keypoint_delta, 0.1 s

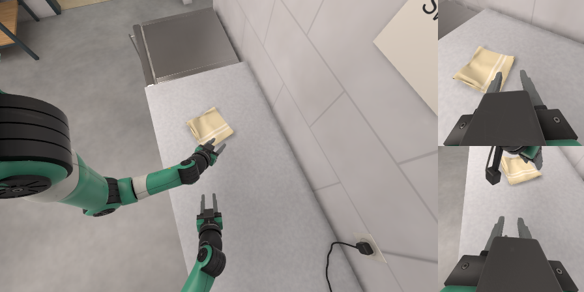R -39 742 82, -8 67 74, 99 0 10, 30. L -3 738 303, 38 65 66, 87 0 -50, 40. Base. Head 75 68. Camera 847, 0 93 37, 100 0 0

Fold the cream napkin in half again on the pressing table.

done
